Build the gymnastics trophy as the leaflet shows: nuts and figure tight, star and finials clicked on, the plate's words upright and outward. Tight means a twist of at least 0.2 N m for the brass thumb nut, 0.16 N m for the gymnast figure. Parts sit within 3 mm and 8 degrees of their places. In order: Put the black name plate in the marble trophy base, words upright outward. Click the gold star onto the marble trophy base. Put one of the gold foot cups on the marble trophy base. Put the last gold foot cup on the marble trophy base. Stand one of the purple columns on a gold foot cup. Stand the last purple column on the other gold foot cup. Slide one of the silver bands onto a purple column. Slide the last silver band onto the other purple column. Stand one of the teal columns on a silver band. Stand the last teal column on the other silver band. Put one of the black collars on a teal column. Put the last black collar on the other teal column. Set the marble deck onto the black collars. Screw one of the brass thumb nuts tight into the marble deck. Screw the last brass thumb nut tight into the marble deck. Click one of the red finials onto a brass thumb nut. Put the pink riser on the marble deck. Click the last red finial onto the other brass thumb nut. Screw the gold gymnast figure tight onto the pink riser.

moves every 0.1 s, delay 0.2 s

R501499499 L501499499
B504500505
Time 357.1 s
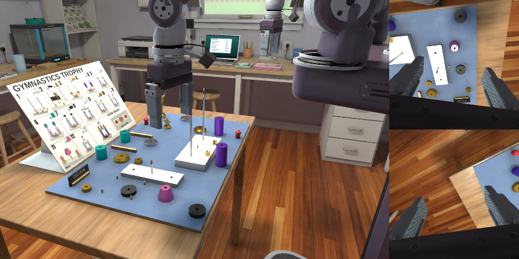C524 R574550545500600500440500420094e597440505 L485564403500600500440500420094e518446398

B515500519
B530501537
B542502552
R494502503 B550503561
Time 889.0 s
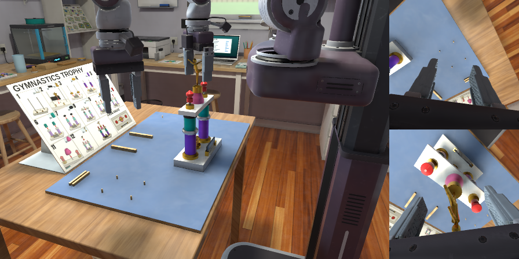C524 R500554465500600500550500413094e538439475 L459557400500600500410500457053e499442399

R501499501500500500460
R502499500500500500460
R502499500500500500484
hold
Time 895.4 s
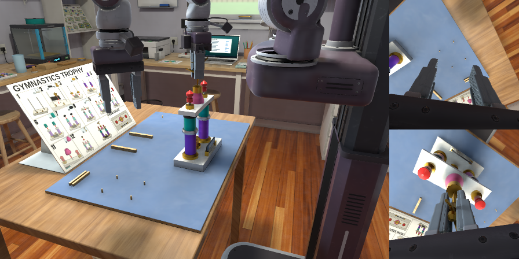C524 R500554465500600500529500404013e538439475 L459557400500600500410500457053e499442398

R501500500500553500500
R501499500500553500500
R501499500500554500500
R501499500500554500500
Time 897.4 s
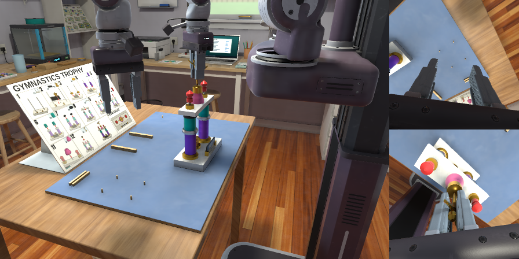C524 R500555464500600500450500587015e537439475 L458557400500600500410500457053e499442398

R501499500500500500540
hold
hold
R501499500500498501500
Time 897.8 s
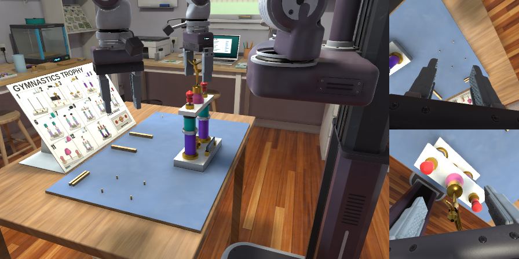C524 R500555464501600500450500587094e537439475 L459557400500600500410500457053e499442399

R501499500500489501500
R502499500500477500500
R502499501500463500500
R501499501500453500500
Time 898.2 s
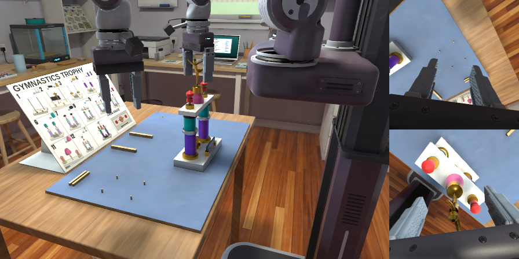C524 R500555464500600500441500581093e538439475 L459557400500600500410500457053e499442399

R501499501500448500500
R501499500500446500500
R501499501500446500500
R501499501500447500500
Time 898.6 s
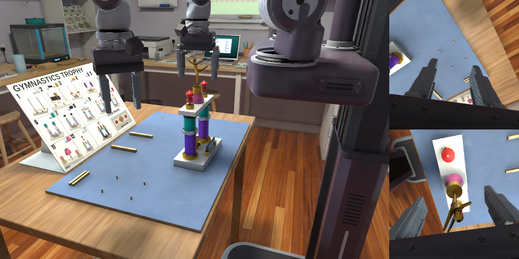C524 R500555464500600500403500525093e538439475 L459557400500600500410500457053e499442399

R502499501500447500500
R502499500500447500500
R501499500500447500500
R501500500500446500500
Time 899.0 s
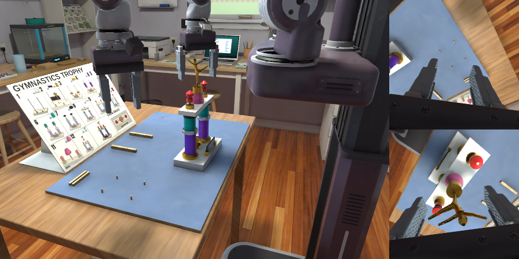C524 R500554465500600500414500449093e538439475 L459557400500600500410500457053e499442399

R502500501500446500500
R502499501500447500500
R501499501500447500500
R501499500500448500500
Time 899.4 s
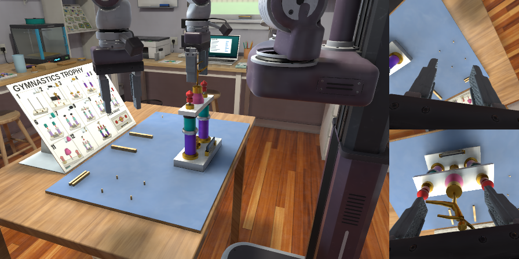C524 R500555465500600500476500403093e538439475 L459557400500600500410500457053e499442399

R501499500501457500500
R501499500501469500500
R502499501500484500500
R502499501500495500500
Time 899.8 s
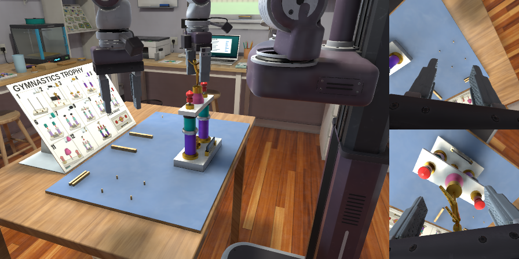C524 R500554464500600500542500409093e538439475 L459557400500600500410500457053e499442399

hold
R501500500500500500460
R501500500500500500460
R501499500500500500460
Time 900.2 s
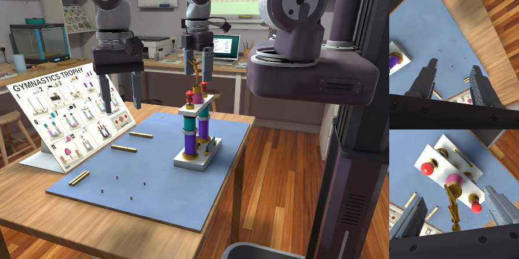C524 R500554465500600500550500414093e538439475 L459557400500600500410500457053e499442399

R501499500500500500460
R501499501500500500460
R502499501500501500466
hold
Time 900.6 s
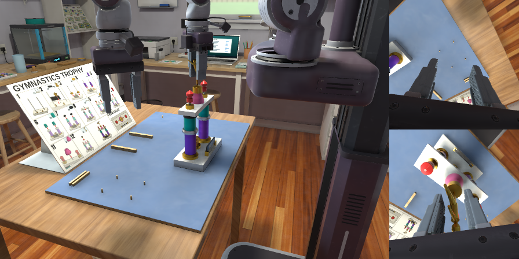C524 R500554464500600500550500414033e537439475 L459557400500600500410500457053e499442399

hold
R501499501500501501500
R501499501500509501500
R502499501499520500500
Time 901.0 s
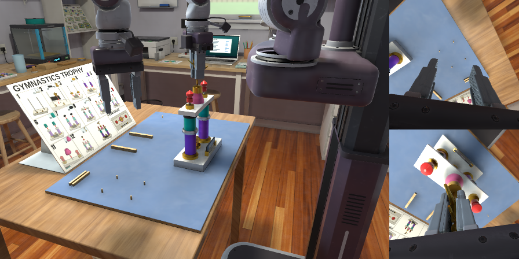C524 R500554464500600501550500413013e537439475 L458557400500600500410500457053e499442399

R502499501499533500500
R502499501500542500500
R502499501500547500500
R502499501500548501500
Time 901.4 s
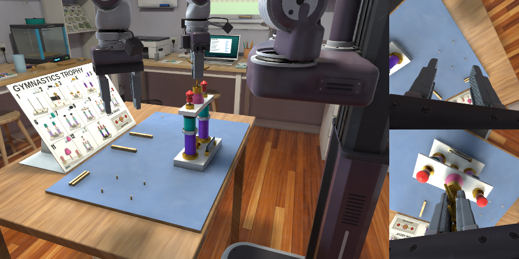C524 R500554464500600500524500403013e537439475 L458557400500600500410500457053e499442399

R502499501500548501500
R503499501500547500500
R503499501500547500500
R502499501500548501500
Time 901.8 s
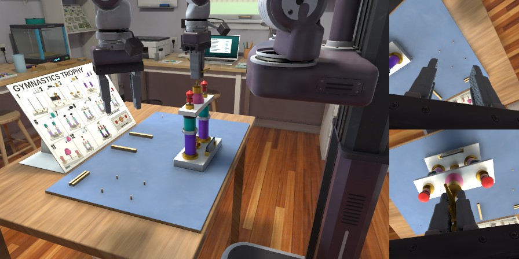C524 R500554465500600501449501414013e538439475 L458557400500600500410500457053e499442399

R502499501500548501500
R502499500500547501500
R502499500500547501500
R502499500500546501500
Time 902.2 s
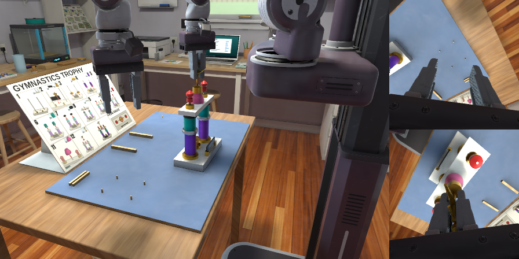C524 R500555465500600501409501459013e537439475 L458557400500600500410500457053e499442398

R502499500500538501500
R502499500500528500500
R502499500500516500500
hold
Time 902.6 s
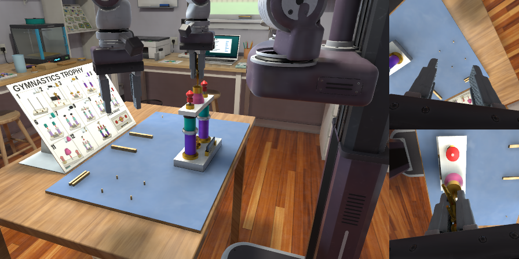C524 R500554465500600500403500525013e538439475 L459557400500600500410500457053e499442399

R502499500500501501500
hold
hold
R501500500500502501500
R501500500500505501500
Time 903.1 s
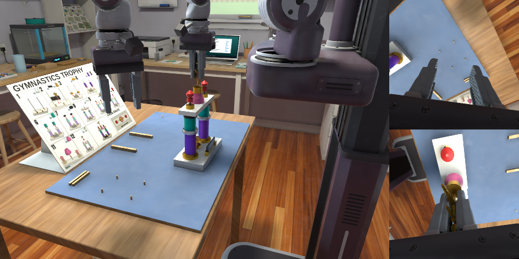C524 R500554465501600500406500534013e538439475 L458557400500600500410500457053e499442398

R502499500500506501500
R502499500500506501500
hold
hold
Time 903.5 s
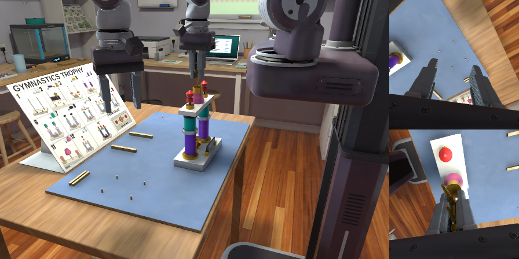C524 R500555465500600500408500539013e538439475 L459557400500600500410500457053e499442398

R502499500500503500500
R502499500500506500500
R501499500500507501500
R501499500500506501500
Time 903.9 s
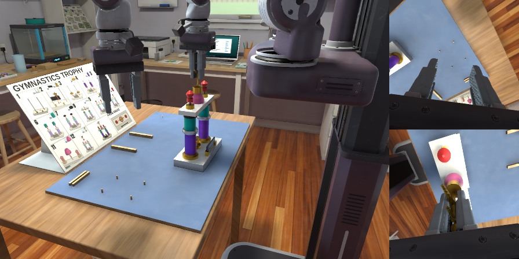C524 R500554465501600500410501543013e538439475 L459557400500600500410500457053e499442398

hold
R502499500500502501500
hold
hold
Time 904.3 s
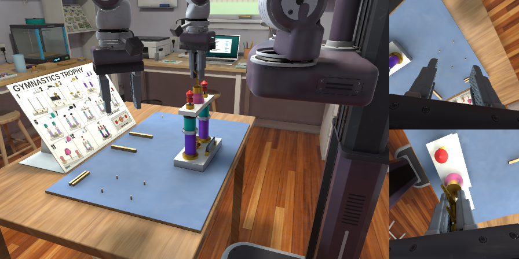C524 R500555465501600500413501549013e537439475 L459557400500600500410500457053e499442398

R501499500500503501500
R501499500500505501500
R501499500500505501500
R502499500500505501500
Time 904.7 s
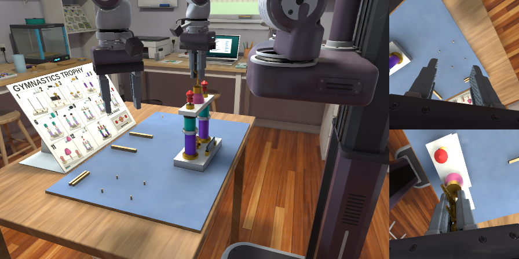C524 R500554465501600500413501550013e538439475 L459557400500600500410500457053e499442398

hold
hold
hold
R501499500500501501515
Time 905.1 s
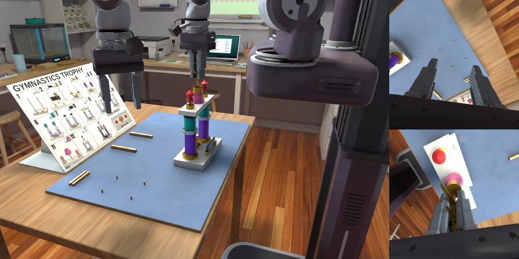C524 R500554465501600500416501555013e538439475 L458557400500600500410500457053e499442398

hold
R501499500500501501494
hold
hold
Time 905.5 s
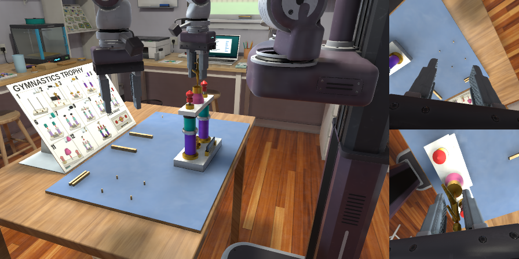C524 R500554465500600500417500555028e538439475 L459557400500600500410500457053e499442398

hold
R502500500500500500518
hold
hold
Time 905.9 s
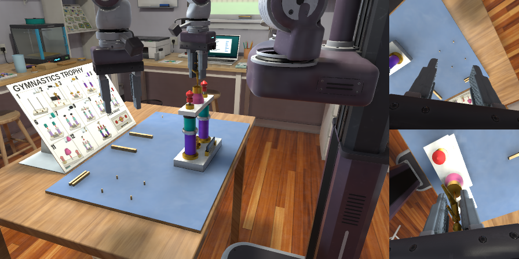C524 R500554465500600500417500556022e538439475 L458557400500600500410500457053e499442399

R501499501
R501499501500500500524
hold
hold
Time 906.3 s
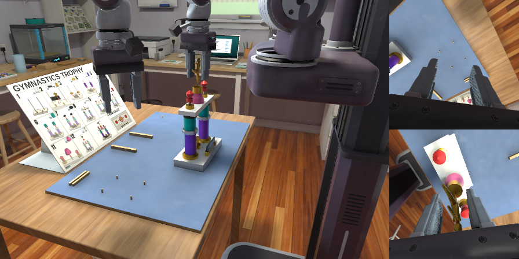C524 R500555465500600500417500556040e538439475 L459557400500600500410500457053e499442399

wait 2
R502499501
R503498504
R504496509
R506494514
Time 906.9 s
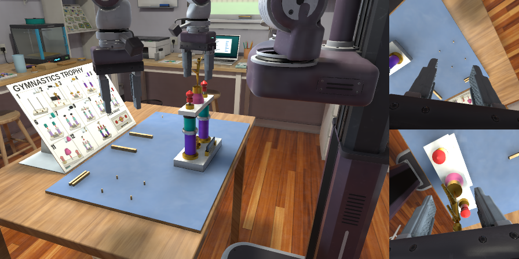C524 R500555465500600500417500556064e538439475 L459557400500600500410500457053e499442399

R508492519
R510492522
R509491523
R509492524
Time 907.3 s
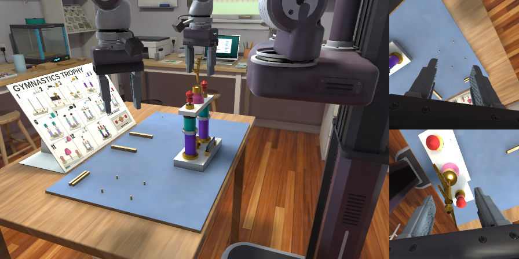C524 R503552471500600500417500556064e540437479 L458557400500600500410500457053e499442398

R508492526
R507493530
R507495535
R507497540
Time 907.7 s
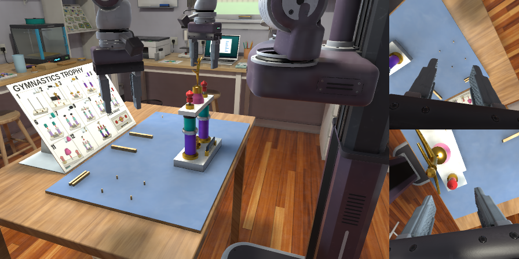C524 R506549482500600499417500556064e545434484 L459557400500600500410500457053e499442398

R505498542
R504498543
R505498543
R506497543
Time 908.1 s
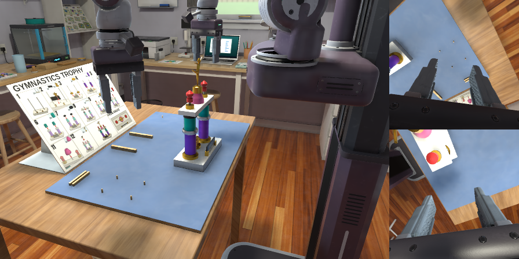C524 R508548498500600499417500556064e548433490 L459557400500600500410500457053e499442398

R505497543
R505497543
R506498543
R506499539
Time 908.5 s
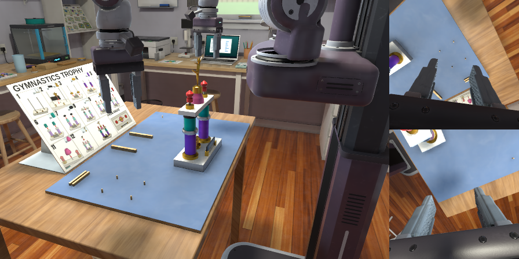C524 R510547514500600499417501556064e548434498 L459557400500600500410500457053e499442398

R505499532
R503498522
R501499511
hold
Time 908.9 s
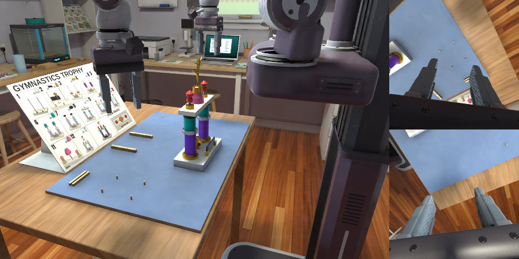C524 R512547531500600499417501556064e548435505 L459557400500600500410500457053e499442398

hold
R501499500
hold
hold
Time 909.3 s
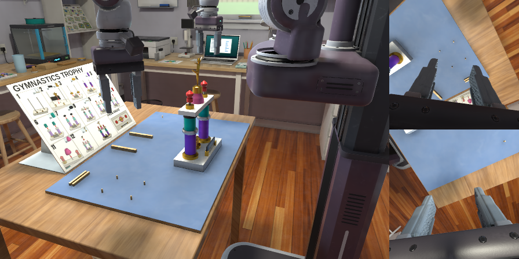C524 R512547532500600500417500556064e547436506 L459557400500600500410500457053e499442398

hold
hold
hold
hold
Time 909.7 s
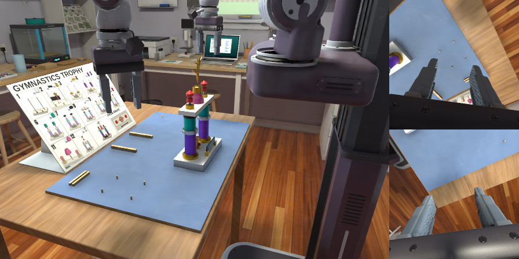C524 R512547532500600500417500556064e548436506 L459557400500600500410500457053e499442398

hold
hold
hold
hold
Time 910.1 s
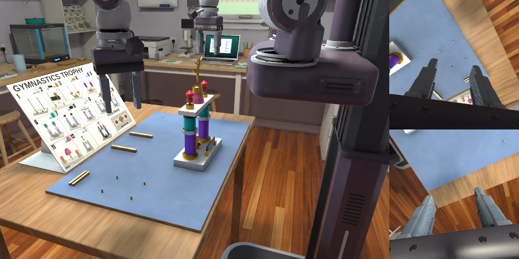C524 R512547532500600500417500556064e547436506 L459557400500600500410500457053e499442398

done
